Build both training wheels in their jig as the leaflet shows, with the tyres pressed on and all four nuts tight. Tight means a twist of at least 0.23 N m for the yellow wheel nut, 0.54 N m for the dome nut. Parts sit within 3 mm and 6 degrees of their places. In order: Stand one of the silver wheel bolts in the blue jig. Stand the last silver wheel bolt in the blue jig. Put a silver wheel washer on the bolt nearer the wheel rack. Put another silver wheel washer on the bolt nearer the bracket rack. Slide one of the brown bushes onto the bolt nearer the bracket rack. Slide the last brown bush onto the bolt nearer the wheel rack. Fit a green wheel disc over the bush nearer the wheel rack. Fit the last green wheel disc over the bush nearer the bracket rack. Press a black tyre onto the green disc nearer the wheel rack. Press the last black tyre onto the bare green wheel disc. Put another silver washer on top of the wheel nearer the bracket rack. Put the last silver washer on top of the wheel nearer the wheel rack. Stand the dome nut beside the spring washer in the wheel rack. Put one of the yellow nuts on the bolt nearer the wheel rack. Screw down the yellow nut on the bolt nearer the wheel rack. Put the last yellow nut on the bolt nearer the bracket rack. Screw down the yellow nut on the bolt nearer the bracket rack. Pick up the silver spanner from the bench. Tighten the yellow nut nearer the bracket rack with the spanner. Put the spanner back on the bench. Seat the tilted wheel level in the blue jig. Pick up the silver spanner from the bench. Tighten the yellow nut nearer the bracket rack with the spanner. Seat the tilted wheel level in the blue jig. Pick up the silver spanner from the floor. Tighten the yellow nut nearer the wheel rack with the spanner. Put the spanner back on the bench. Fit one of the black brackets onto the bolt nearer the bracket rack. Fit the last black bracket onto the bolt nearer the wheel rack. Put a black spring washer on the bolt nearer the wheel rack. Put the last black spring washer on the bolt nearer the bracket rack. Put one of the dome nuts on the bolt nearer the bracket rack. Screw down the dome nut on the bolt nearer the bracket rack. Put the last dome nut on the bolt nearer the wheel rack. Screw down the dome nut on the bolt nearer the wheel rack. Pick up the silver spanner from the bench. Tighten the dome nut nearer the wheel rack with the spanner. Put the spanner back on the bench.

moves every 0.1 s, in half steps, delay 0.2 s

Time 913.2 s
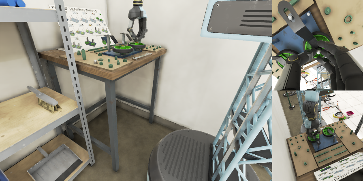C529 R504526489500600499593500538012t500485676i530509677m500520678r470507677e522367419

R502500500500604500500
R504500501500606500500
R500502500500604498500
R500502500500604498500
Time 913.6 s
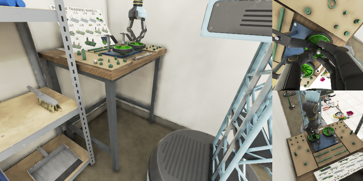C529 R504526489499600499595500470012t500485676i530509677m500520678r470507677e515370414

R498502500500596500500
R500500500500564500500
R500500500
hold
